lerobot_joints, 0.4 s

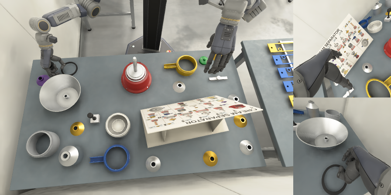R joints 48 37 -21 71 35 -73 3, 572 -415 29, 8 38 -92, 92 -38 -7, 8, tips 17 30 107, 18 64 108, 6 43 75, -10 40 67, -22 39 60. L joints 57 74 -52 103 59 -98 28, 509 288 266, 0 0 -100, -100 0 0, 96, tips 15 12 123, 21 -106 124, 4 -106 125, -13 -107 122, -28 -104 102. Torso joints 535. Base. Camera 900 96 791, -33 -4 -94, -17 98 2
{"right_j1.pos": 47.8, "right_j2.pos": 37.3, "right_j3.pos": -21.4, "right_j4.pos": 70.5, "right_j5.pos": 34.8, "right_j6.pos": -72.8, "right_j7.pos": 3.4, "right_grip.pos": 9, "right_thumb_x.pos": 17.2, "right_thumb_y.pos": 30.3, "right_thumb_z.pos": 106.6, "right_index_x.pos": 17.9, "right_index_y.pos": 64.2, "right_index_z.pos": 108.2, "right_middle_x.pos": 6.0, "right_middle_y.pos": 43.2, "right_middle_z.pos": 74.6, "right_ring_x.pos": -9.6, "right_ring_y.pos": 39.9, "right_ring_z.pos": 66.5, "right_little_x.pos": -21.5, "right_little_y.pos": 39.3, "right_little_z.pos": 60.2, "left_j1.pos": 57.3, "left_j2.pos": 74.2, "left_j3.pos": -52.5, "left_j4.pos": 103.4, "left_j5.pos": 58.9, "left_j6.pos": -97.7, "left_j7.pos": 28.2, "left_grip.pos": 100, "left_thumb_x.pos": 15.1, "left_thumb_y.pos": 12.0, "left_thumb_z.pos": 123.1, "left_index_x.pos": 21.1, "left_index_y.pos": -105.7, "left_index_z.pos": 124.2, "left_middle_x.pos": 4.0, "left_middle_y.pos": -106.2, "left_middle_z.pos": 125.3, "left_ring_x.pos": -12.5, "left_ring_y.pos": -106.9, "left_ring_z.pos": 121.5, "left_little_x.pos": -28.1, "left_little_y.pos": -104.4, "left_little_z.pos": 102.2, "t1.pos": 534.8, "forward.pos": 0.0, "left.pos": 0.0, "turn_left.pos": 0.0}

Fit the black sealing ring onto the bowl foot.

{"right_j1.pos": 47.5, "right_j2.pos": 37.0, "right_j3.pos": -21.2, "right_j4.pos": 69.2, "right_j5.pos": 34.9, "right_j6.pos": -71.2, "right_j7.pos": 3.3, "right_grip.pos": 9, "right_thumb_x.pos": 17.2, "right_thumb_y.pos": 30.1, "right_thumb_z.pos": 106.7, "right_index_x.pos": 17.9, "right_index_y.pos": 64.4, "right_index_z.pos": 108.2, "right_middle_x.pos": 5.9, "right_middle_y.pos": 43.2, "right_middle_z.pos": 74.9, "right_ring_x.pos": -9.7, "right_ring_y.pos": 39.9, "right_ring_z.pos": 66.6, "right_little_x.pos": -21.5, "right_little_y.pos": 39.3, "right_little_z.pos": 59.1, "left_j1.pos": 57.3, "left_j2.pos": 74.2, "left_j3.pos": -52.5, "left_j4.pos": 103.3, "left_j5.pos": 58.9, "left_j6.pos": -97.7, "left_j7.pos": 28.2, "left_grip.pos": 100, "left_thumb_x.pos": 15.1, "left_thumb_y.pos": 12.0, "left_thumb_z.pos": 123.1, "left_index_x.pos": 21.1, "left_index_y.pos": -105.7, "left_index_z.pos": 124.2, "left_middle_x.pos": 4.0, "left_middle_y.pos": -106.2, "left_middle_z.pos": 125.3, "left_ring_x.pos": -12.5, "left_ring_y.pos": -106.9, "left_ring_z.pos": 121.5, "left_little_x.pos": -28.1, "left_little_y.pos": -104.4, "left_little_z.pos": 102.2, "t1.pos": 534.8, "forward.pos": 0.0, "left.pos": 0.0, "turn_left.pos": 0.0}
